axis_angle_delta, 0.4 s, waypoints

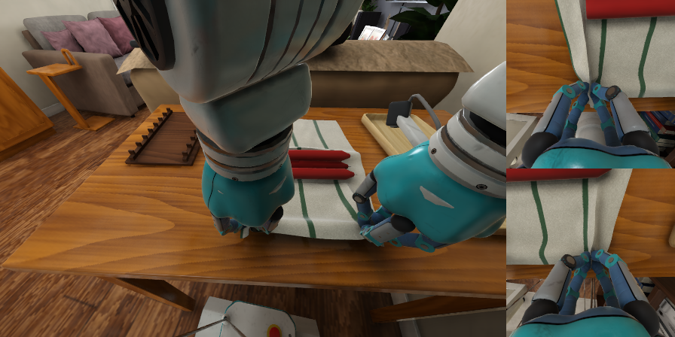R 285 -120 776, 13 2 -99, -62 -78 -10, 4, tips 0 -7 125, 9 0 125, 0 10 123, -7 0 123. L 271 38 777, 14 2 -99, 77 -63 10, 5, tips 0 8 125, 9 0 124, 0 -11 123, -5 0 123. Base. Head 10 45. Camera 158 14 981, 70 12 -71, 17 -98 0

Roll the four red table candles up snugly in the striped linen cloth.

right position: 3.6 0.4 2.7; rotation: -0.12 0.99 0.00 8.8; gripper: 0.0; thumb: 0.0 1.3 -0.8; index: -1.9 0.0 -1.1; middle: 0.0 -1.3 -0.7; ring: 1.4 0.0 -0.8
left position: 3.3 0.4 2.9; rotation: -0.10 0.99 0.00 8.8; gripper: 0.0; thumb: 0.0 -1.4 -0.8; index: -1.6 0.0 -1.0; middle: 0.0 1.3 -0.7; ring: 1.4 0.0 -0.9
base: 0.0 0.0 0.0
